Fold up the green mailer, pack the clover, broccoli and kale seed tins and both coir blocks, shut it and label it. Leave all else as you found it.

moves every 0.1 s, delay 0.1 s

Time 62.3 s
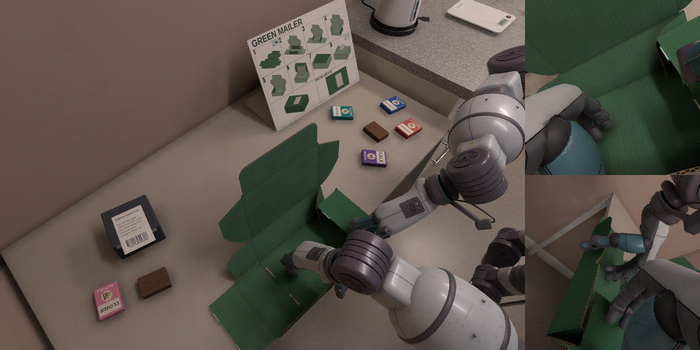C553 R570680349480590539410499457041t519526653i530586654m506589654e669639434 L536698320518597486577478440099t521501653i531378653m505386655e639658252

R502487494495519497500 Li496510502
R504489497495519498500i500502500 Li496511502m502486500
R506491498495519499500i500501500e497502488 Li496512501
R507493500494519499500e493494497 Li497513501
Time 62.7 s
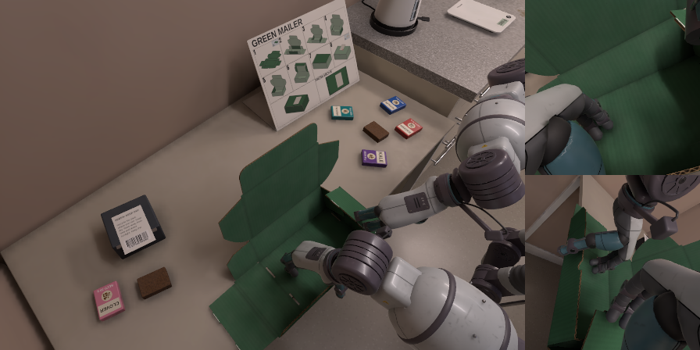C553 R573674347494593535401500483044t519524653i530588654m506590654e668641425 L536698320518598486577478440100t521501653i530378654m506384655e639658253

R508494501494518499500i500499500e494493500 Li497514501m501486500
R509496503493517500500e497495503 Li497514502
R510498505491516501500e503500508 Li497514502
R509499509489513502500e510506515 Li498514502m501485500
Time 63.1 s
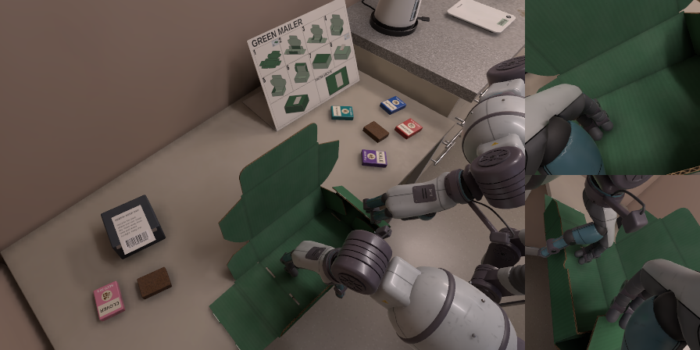C553 R578671348501597526400499509044t519524653i530588654m506590654e666640425 L536698320518597486577478440099t521501653i529380654m506385654e639658253

R508501512486509504500e515505525 Li498514502
R508502513484507505500e515498536 Li498515502m500485500
R506502512487506504500t501500500i500502500e512494534 Li499515502
R502503506493503502500t502500500m500501500e506496518 Lt500499501i499515502m500485500
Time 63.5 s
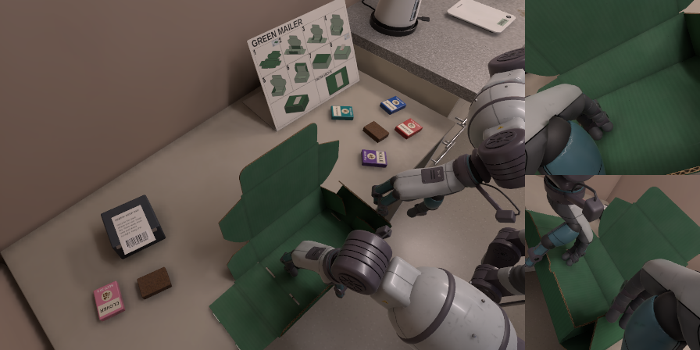C553 R583670352496600506403495523044t519524653i530588654m506590654e672640435 L536698320518598486577478440099t521501653i529381654m506384654e639658253

Ri500503501m500501501 Li499515502
Li500516502m500485500
R496503499500500499500t501500500
Lt501498500
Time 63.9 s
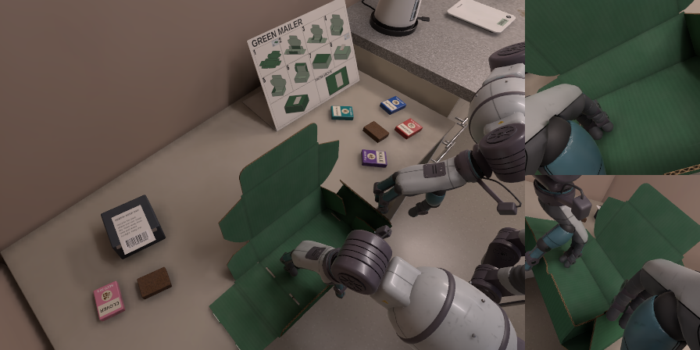C553 R583671352495600502403494524046t520524653i530591655m506591655e673639440 L536698320518597486577478440099t521502654i529381655m507383654e639658253

Li500517501m499485500
hold
Li500517501
hold
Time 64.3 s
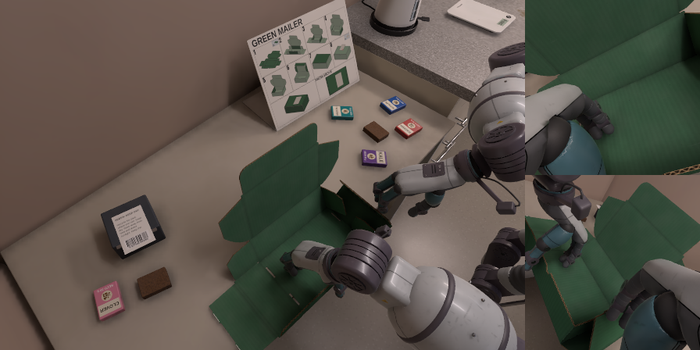C553 R583671353495600502403495524046t521524653i530591655m506591655e673639440 L536698320518597486577477440094t522501654i529391655m507382654e639658253

R496503500 Li500502500m498486501
R496503500 Li501492500
R497502501 Lt500499499i501487499m497487502
R501493512499501500500e503494514 Li501484499m497488503
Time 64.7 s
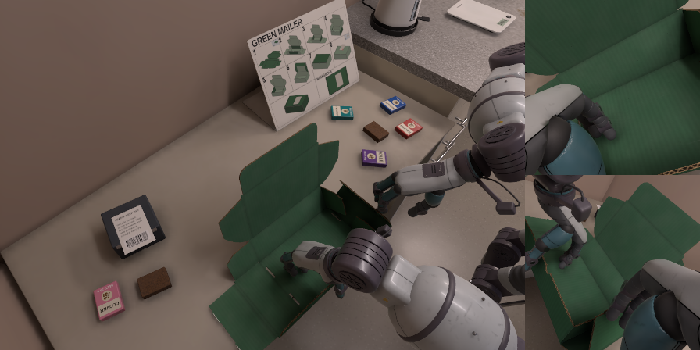C553 R583671353495600502403495524046t521524653i530591655m506591655e673639440 L536698319517597485577477440091t522500654i529397656m507381653e639658252

R505484525497503501500e504482532 Lt500500499i501483498
R500485531492506502500e511487535 Lt500501500i501483498m496489503
R492493530488509503500e521503525 Li501485498m496490503
R487499527485511504500e526515517 Li501488498
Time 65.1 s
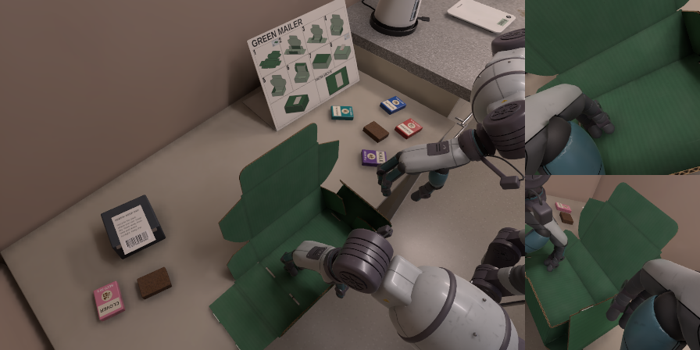C553 R585665362492600495405494531046t521524653i530591655m506591655e676635450 L536698320517597485576477440097t521501653i530386655m506381654e639658252

R485500526485511505500e527516514 Lm497490502
R486501526486512505500e527517511 Lm497490502
R486500526486512506500e527517508 Li500496499m497491502
R486501526485512506500e527517507 Lt500499501i499499500
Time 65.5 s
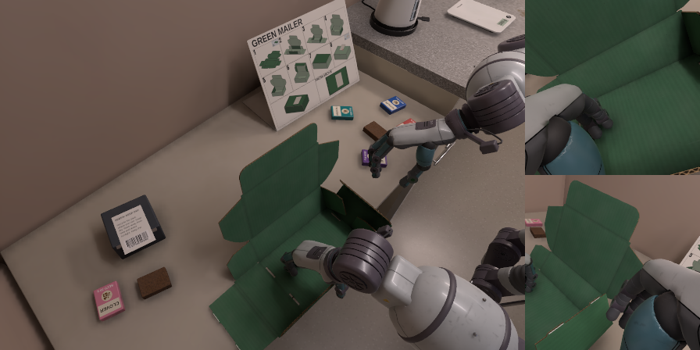C553 R580663373482596477412495548046t521524653i530591655m506591655e687641456 L536698320517597485576477439102t521502653i531376653m506382654e639658252

R487501525485511506500 Li499501501
R487500525486511506500 Li499502501m497491503
R487501525486512505500 Li499503501
R486501525485512505500 Li499504500
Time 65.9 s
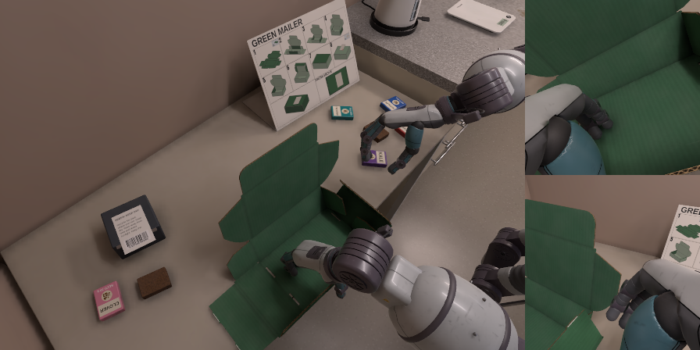C553 R576662383469587461421499562046t521524653i530591655m506591655e698648458 L536698320517597485576477439102t521502653i530377654m506382655e639658252

R486502525485512506500e522515498 Lt501498500i499505500
R485502525486512506500 Li500506501
R483503525488511505500
R474506526492507503500
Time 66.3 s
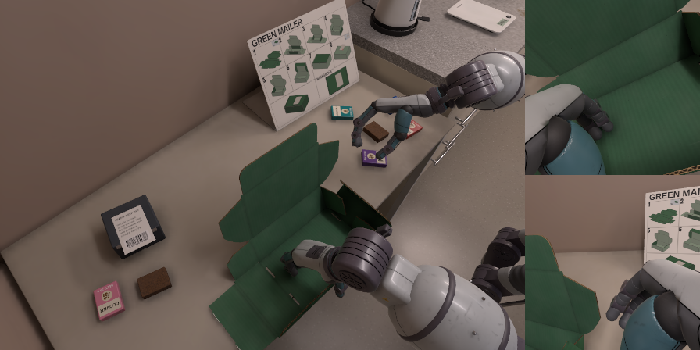C553 R571661394455574450433508573046t521524653i530591655m506591655e707654457 L536698320517597485576477439098t521501653i530382654m506383655e638658252

R465509525496504502500e491496499 Lm498490502
R463507510e481493495
R467505490e476495486
R470503477e474497480
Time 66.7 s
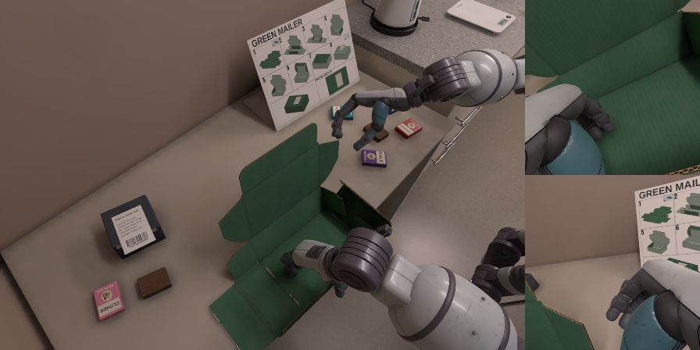C553 R558663401450569448436511576046t521524653i530591655m506591655e704654456 L536697320517597485576477440098t521501653i530383655m506383655e638658252

R470502475e474497479
R470503476e474497479 Lm497490501
R473503477e476497480 Li500502500
R490501474503500502500e489503484
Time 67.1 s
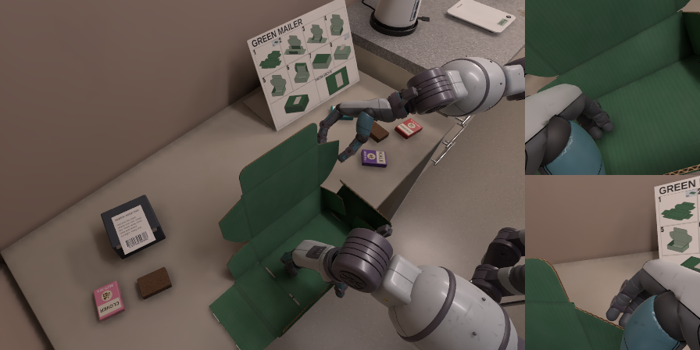C553 R547663391450570448436511576046t521524653i530591655m506591655e693652447 L536698320517597485576477440098t522501653i530382655m506382655e639658252

R509498469506500504500e504510487
R521498467507500506500e511514488
R522497466507500507500e512514488
R521501467508500506500e511514488
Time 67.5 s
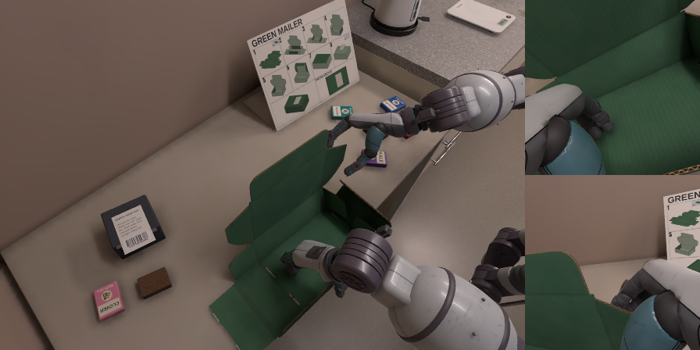C553 R552661379445570454436500577046t521524653i530591655m506591655e692655441 L536698320517597485576477440098t522501653i530382654m506382654e639658252

R519503468508500507500e511514487 Lm497491502
R518509471509500508500e513514488 Lt499500501i500503501
R517515473511500509500e514514488
R517518473512499509500m500498499e515514488 Lt499499500
